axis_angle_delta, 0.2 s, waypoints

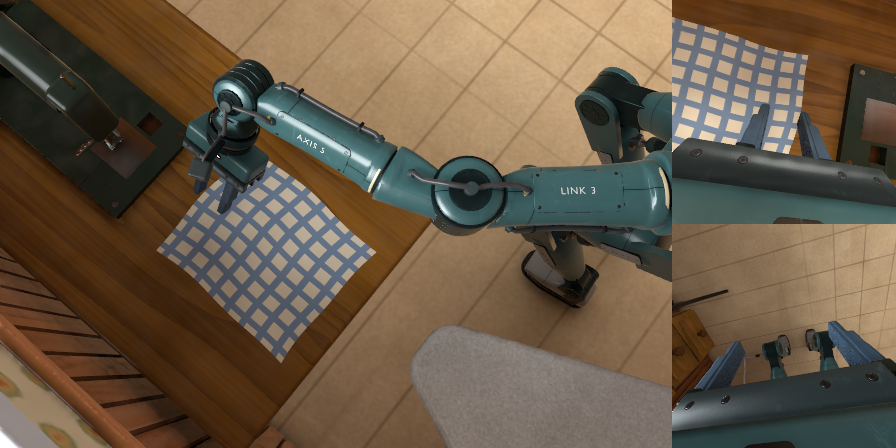R 480 10 865, 0 0 -100, 0 -100 0, 110. L 575 611 812, 0 53 -85, 100 0 0, 38. Camera 272 683 1713, 14 -17 -98, -77 -64 0

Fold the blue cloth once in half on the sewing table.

right position: 0.0 0.0 0.0
left position: 0.5 0.1 -0.7; rotation: 0.96 0.10 -0.27 1.9; gripper: 3.4
